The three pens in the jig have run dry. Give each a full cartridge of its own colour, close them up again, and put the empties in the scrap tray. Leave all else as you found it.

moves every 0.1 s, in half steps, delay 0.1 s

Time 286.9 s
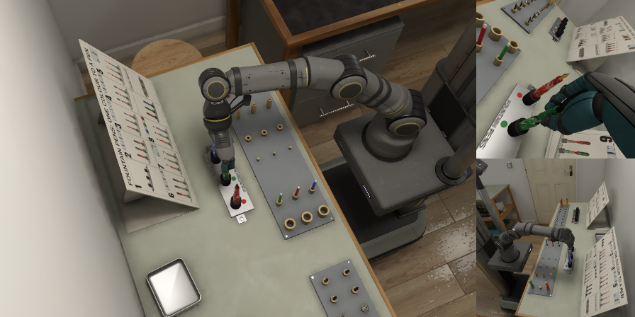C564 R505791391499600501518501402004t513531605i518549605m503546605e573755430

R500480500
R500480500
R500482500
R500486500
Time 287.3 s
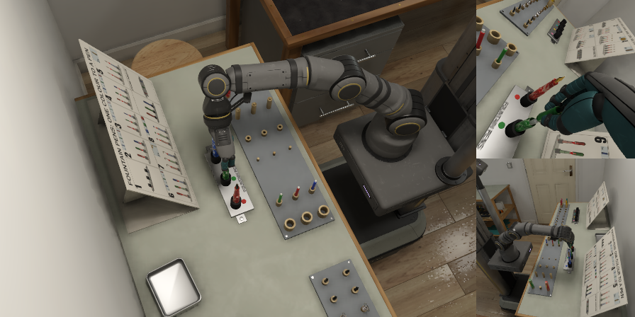C564 R505788391499600501518501402004t513531605i518549605m503546605e572755430

hold
hold
hold
hold
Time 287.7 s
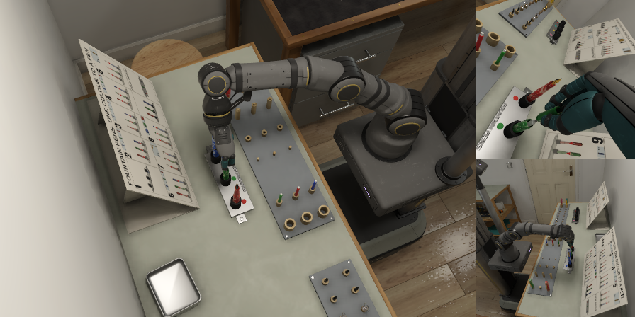C564 R505786391499600501518501402004t513531605i518549605m503546605e572756429

R506498502500508500500
R513496506500516500500
R524496510500530500500
R533498514500540500500
R540498514500546500500
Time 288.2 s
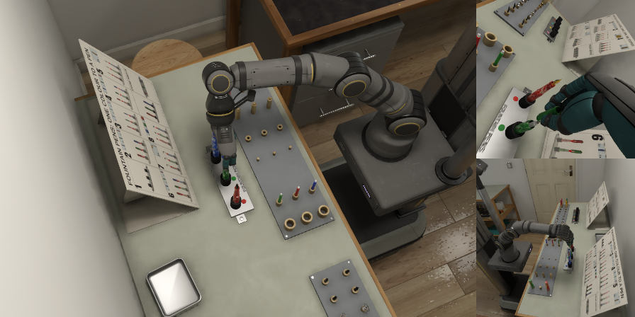C564 R506786391499600501511501401004t513531605i518549605m503546605e576751431

R541498517500550500500t501511496i499490496m500498499
R538500518500550500500t501513495i499489496
R537504522500552500500t502513495m500497499
R534510525500552500500
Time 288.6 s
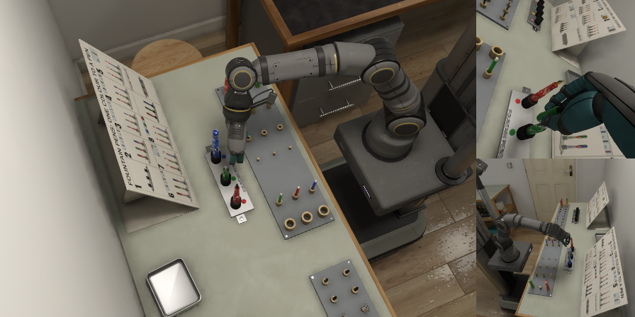C564 R512786393499600501485501401003t513532604i518549605m503546605e590740432

R532516526500550500500
R527524527500550500500
R525530528500550500500
R527530529500550500500
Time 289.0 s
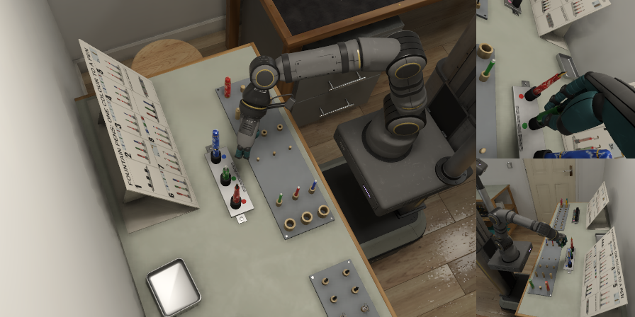C564 R518788397499600501458500409003t513532604i519549605m503546605e603735433

R527530527500550500500
R527530529500550500500
R525530528501550498500
R525532528501550498500
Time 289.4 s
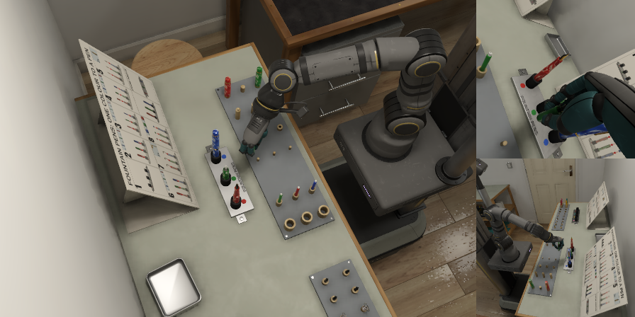C564 R522793402500600501435500424003t513532604i519549605m503546605e613733432

R523534526500550500500
R518544522501550502500
R513554519501550502500
R507556511501538502500
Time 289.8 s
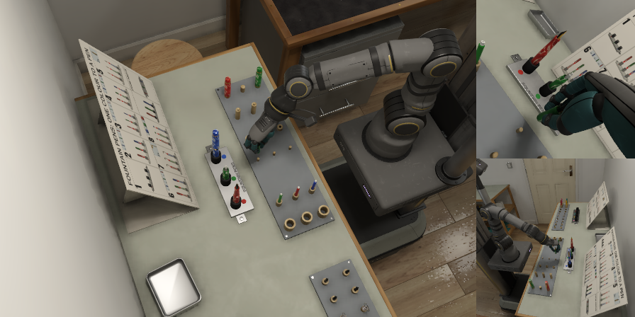C564 R526799406500600501417500445003t513532604i519549605m503546605e621732432

R503552505499526502500
R499542502
R500532500
R500520500
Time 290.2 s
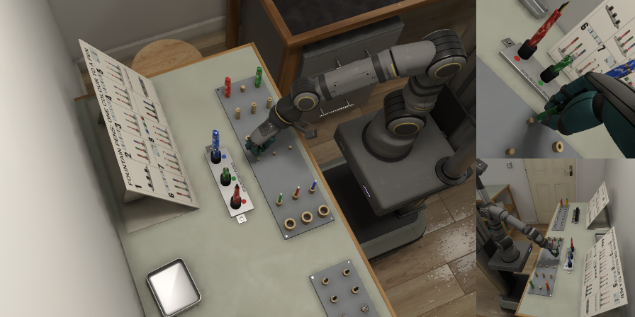C564 R527807407499600501408499460002t513532604i519549605m503546605e622732431

hold
Rt502511496i498488495
hold
hold
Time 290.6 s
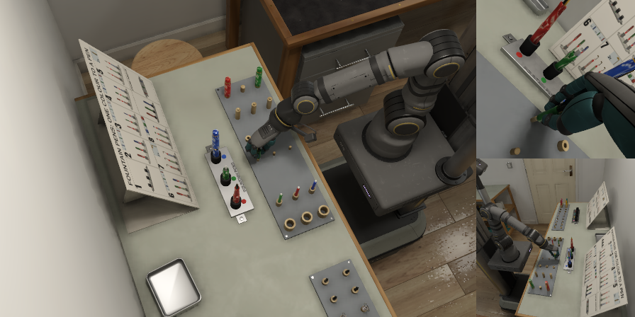C564 R527809407499600501408499461002t513532604i518549605m503546605e621732432

hold
hold
R498502499
hold
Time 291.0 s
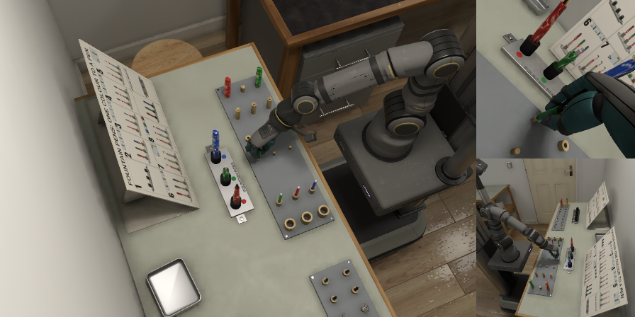C564 R527809407499600501408499461003t513532604i517549605m503545605e621732432

hold
R498500499
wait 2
R498502499
R499504498
R499506498
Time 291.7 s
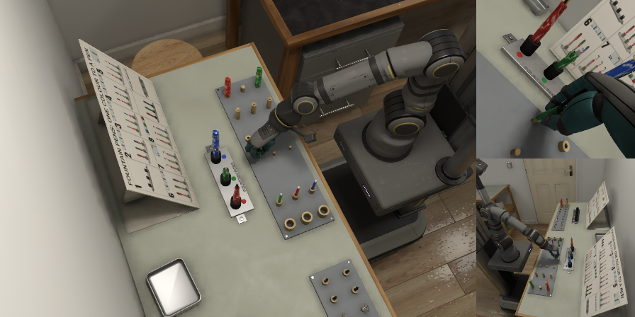C564 R527810407499600501408499461003t513532604i517549605m503545605e621732431

R499506498t500512496m501498499
hold
hold
hold
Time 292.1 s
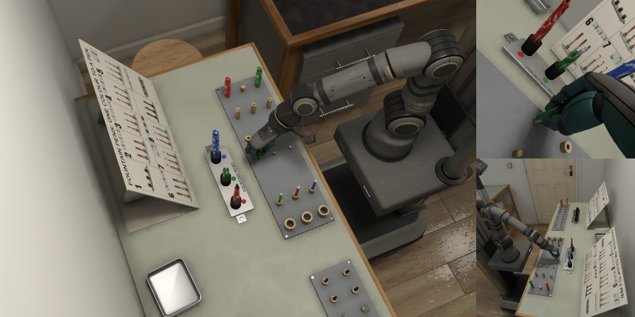C564 R527811406499600501408499461003t513531604i517549605m503545605e620732431

hold
R499502502
R499504502
R500504500
R500506500
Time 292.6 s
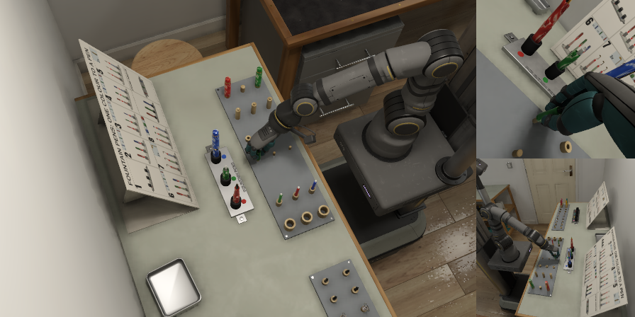C564 R527811407499600501408499461003t513531604i517549605m503545605e620732432

R501506498
R501508498
R500508500
R500508500
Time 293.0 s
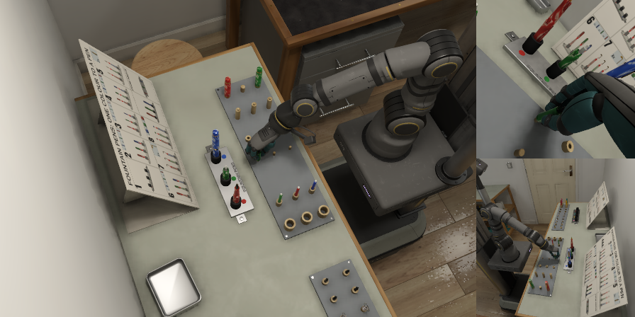C564 R527812406499600501408499461003t513531604i517549605m503546605e620732431

R500498500t501512496i500489496m500499499
Rt501510497i500491497
Rm501498499
Rt501509497
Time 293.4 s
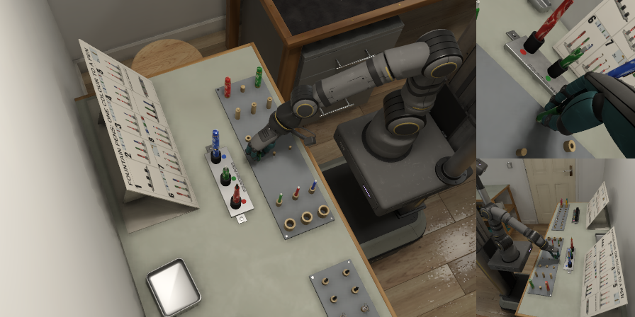C564 R527812406499600501408499461003t512532604i518549605m503546605e620732432

hold
hold
Rt501508498i499492497
R498502501
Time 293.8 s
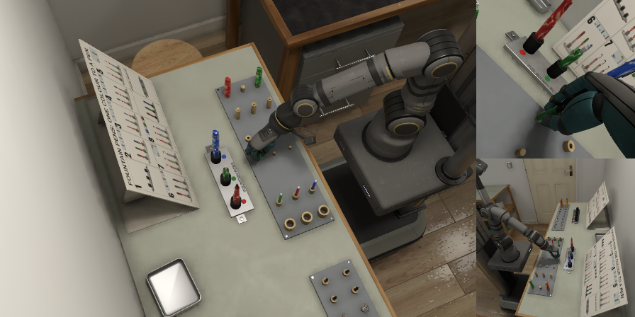C564 R527812407499600501408499461004t512531604i518549605m504547606e620732432

hold
R498506501
R498508501
R500510500
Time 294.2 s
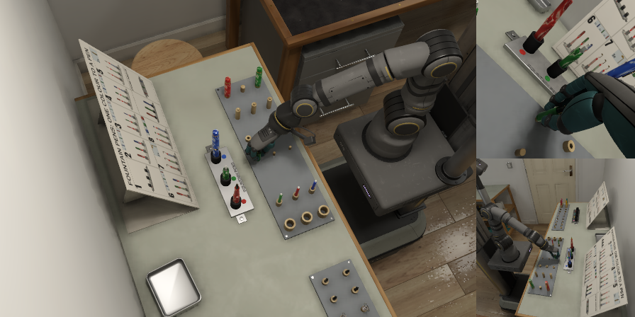C564 R527813407499600501408499461004t512531605i519549605m504546606e620732432

R500510500
R500508500
Rt502509497
R498504501
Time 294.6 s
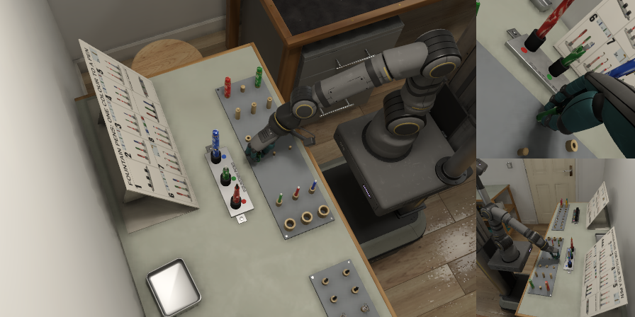C564 R527814407499600501408499461004t512531605i519549605m504546606e619732432

hold
hold
R500500500t502511496i498491496
Ri498490496
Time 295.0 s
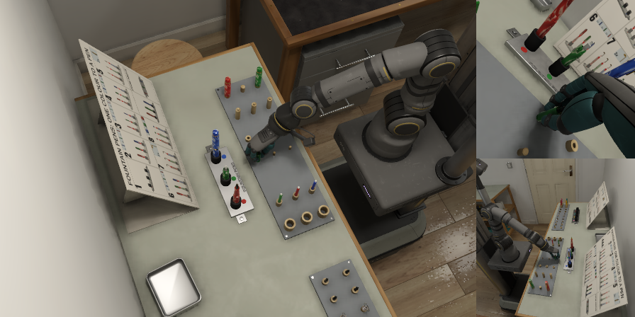C564 R527814407499600501408499461004t513531605i519549605m504546606e619732432

hold
hold
hold
hold
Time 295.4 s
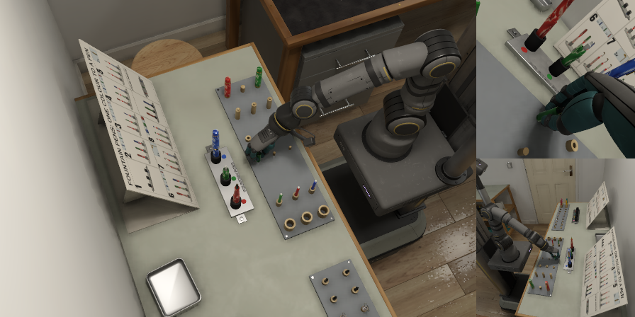C564 R527814407499600501408499461004t513531605i517549605m504546606e619732432

Rt502509497i500492497m500498499
Rt501503499i500497499m500499500
Rt500499500i500501500m500501500
Rt500499500i499501500m500502500
Rt500498500i499502500m500503500
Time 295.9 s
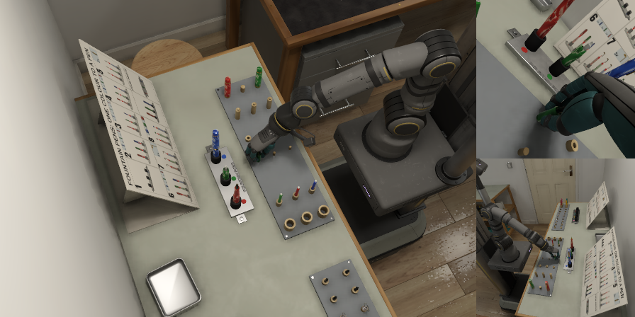C564 R527814407499600501408499461006t513530605i518551605m504546606e619732432

Rt500498500i500502500m500503500
Rt500494500i500505500m500508500
Rt500490500i500510500m500512500
Ri500507500m500509500
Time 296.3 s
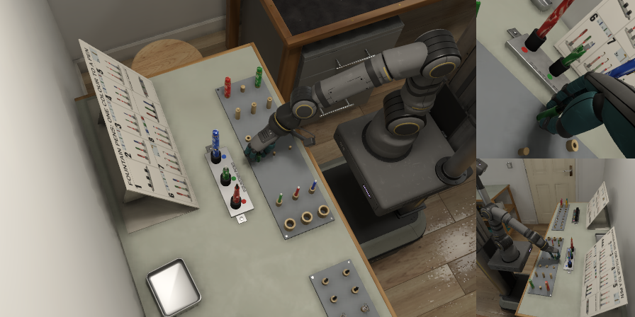C564 R527814407499600501408499461015t513526605i517555605m503553605e619732432

Rt500495500i500503500
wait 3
R498498501
R498494501
R498486501
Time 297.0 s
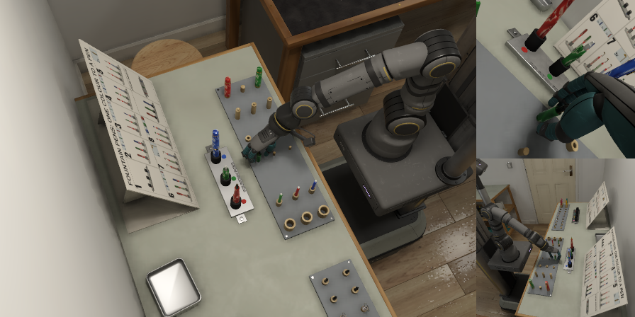C564 R527814407499600501408499461028t513519605i517560605m503560605e619732432

R498476501
R498464501
R496456501
R496462501
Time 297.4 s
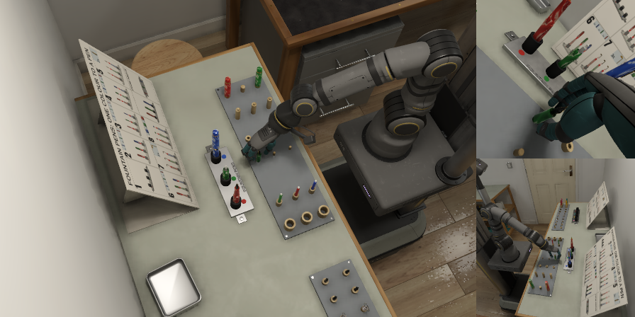C564 R527811407499600501408499461028t513519605i517560605m503560605e620732432

hold
hold
hold
hold
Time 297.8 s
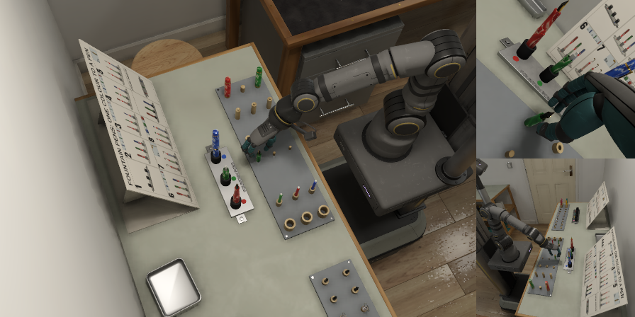C564 R526806407499600501408499461028t513519605i517560605m503560605e622732431

R500500500
R500498500
R498486499
R497470497
R490450491
R482438484
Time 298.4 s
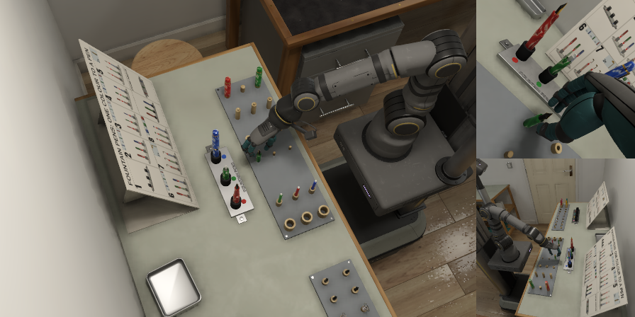C564 R526805407499600501408499461028t513519605i517560605m503560605e622732431

R469436472501500498500
R455442461
R446450452
R438460450501500498500
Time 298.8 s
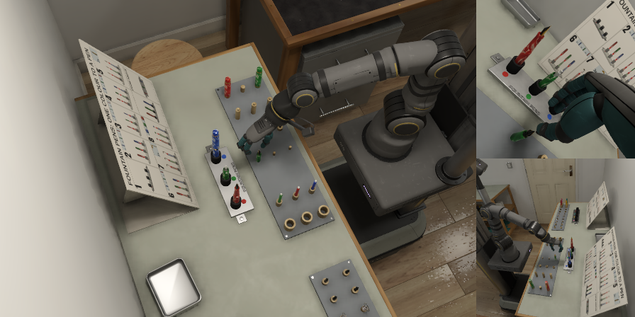C564 R523795403500600501408500461028t513519605i517560605m503560605e620732431

R434472450
R430484456
R436492462
R445496468
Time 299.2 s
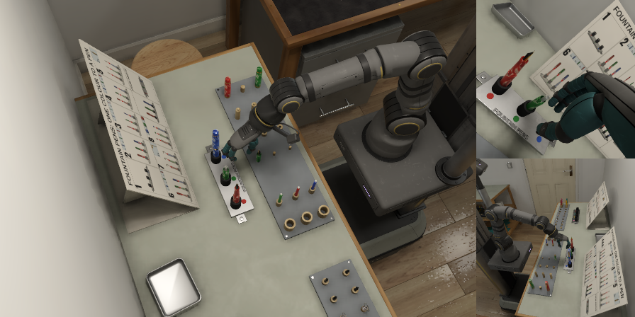C564 R513790395501600502408501461028t513519605i517560605m503560605e609733431

R459500477
R472502483
R482502490
hold
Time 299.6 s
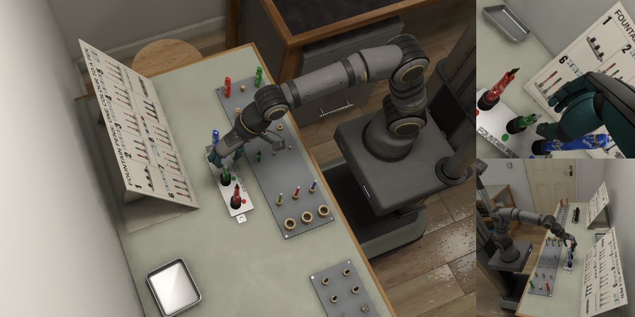C564 R505790391501600501408501461028t513519605i517560605m503560605e601736430

hold
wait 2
Rt500499500i501502500
Rt500493501i500509502m500493495
Rt500483501i498519501m501481481
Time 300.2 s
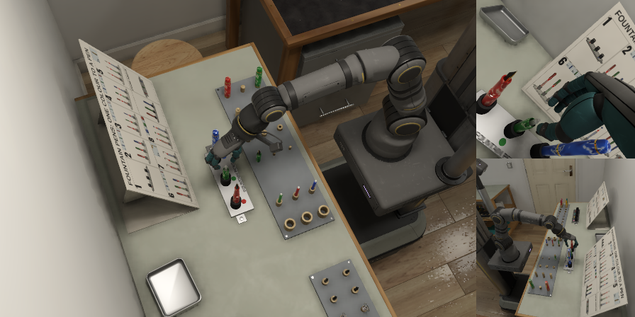C564 R504790390500600501408501461028t513519605i517560605m503560605e600736430

Rt500475499i496524498m501478466
Rt500477498i496519497m500486467
Ri498511497
Ri498504499m501500490
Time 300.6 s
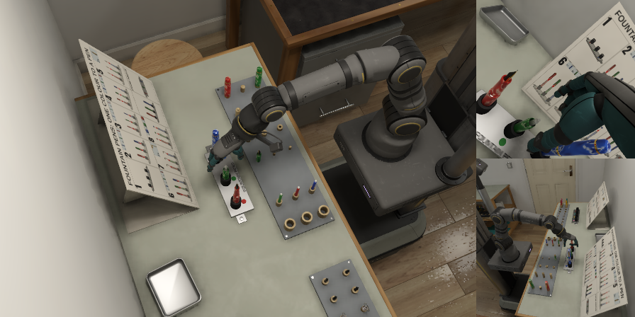C564 R504790390500600501408501461052t513496605i515585605m504537573e600736430

hold
Rt500499500i499501500
Rm500500499
R500500500t500510501i500497501
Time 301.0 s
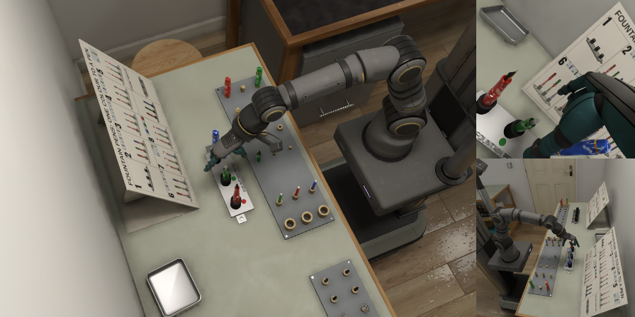C564 R504790390500600501408501461061t513489603i513589604m505537563e600736430

R502506501t500515501i500491501
R502512501t500515501i500488501
R502520501t500513500i500488500
R501526502t500512500i500489500
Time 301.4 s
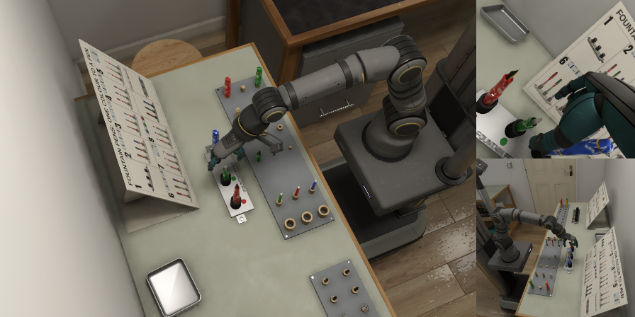C564 R505791390500600501408501461040t513504604i513577605m505537563e600736430

R501530502t500512500i500488500
R501528502t500511500i500488500
R502526501t500508500i500488500
R500520500t500501500i500496500m500500499
